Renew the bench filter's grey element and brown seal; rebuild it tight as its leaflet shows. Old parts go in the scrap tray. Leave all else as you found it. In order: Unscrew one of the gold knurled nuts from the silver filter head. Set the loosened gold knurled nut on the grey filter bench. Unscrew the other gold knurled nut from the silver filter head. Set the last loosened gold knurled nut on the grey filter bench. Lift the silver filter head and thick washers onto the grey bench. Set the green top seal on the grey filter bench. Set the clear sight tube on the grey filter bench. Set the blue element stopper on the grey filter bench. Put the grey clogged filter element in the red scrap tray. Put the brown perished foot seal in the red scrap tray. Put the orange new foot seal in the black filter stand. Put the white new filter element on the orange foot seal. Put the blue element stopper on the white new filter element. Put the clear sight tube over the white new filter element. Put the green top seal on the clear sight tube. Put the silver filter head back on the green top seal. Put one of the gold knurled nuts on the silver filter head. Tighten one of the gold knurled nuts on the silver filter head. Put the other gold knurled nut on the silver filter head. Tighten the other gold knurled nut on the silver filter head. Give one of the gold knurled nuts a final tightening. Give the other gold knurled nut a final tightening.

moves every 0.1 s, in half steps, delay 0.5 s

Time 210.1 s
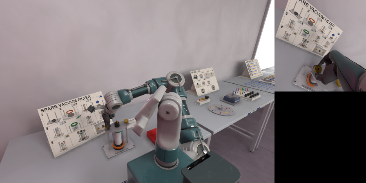C521 R456617422500600500452500588014t514525624i515564625m507545562r490543556l478541551e547558428

Rt500499500i500501500
Rt500499500
Rt500499500i500502500
R499500496t501498500i500502500
Rt501496500i500505500m500500501r500500501
Rt500491500i499511500m500499505r500499502l500499504
Rt500494500m500499506r500498506l500499503
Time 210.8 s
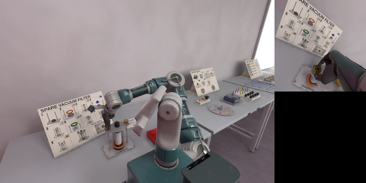C521 R457617422500600500452500588016t515524625i516565626m507545562r490543556l478541551e547558429

Rt500498500m500500506r500499504l501497504
Rt500501500m499500506r500498506l501499504
Rm499500505r500499505l501499504
R501500496m500499504
R506502484m500500502l500500502
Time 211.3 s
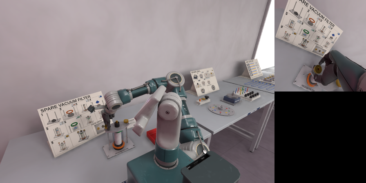C521 R456618422500600500452500588026t515517625i515573626m507544565r490542557l478541553e547558429

R514504469r500500501
R530502466m500500501
R544500473
R541500468i501492499
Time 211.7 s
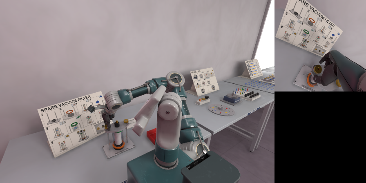C521 R456617422500600500452500588029t515517625i515577626m506544572r490540564l479539558e547558429

R521500458i502488499
R485500463i502488499e475488486
R455502475i502492499e456492485
R446502501i501497500e459504495
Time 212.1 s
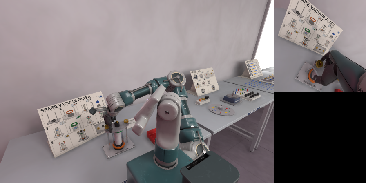C521 R461618418499600500452499588033t515517625i514585626m506544574r490540566l479539559e548557428

R453504524i501503501e473514506
R481502537i500506501e499514513
R512502536i499510502e523510516
R541500519500500500500i498510501e541504513
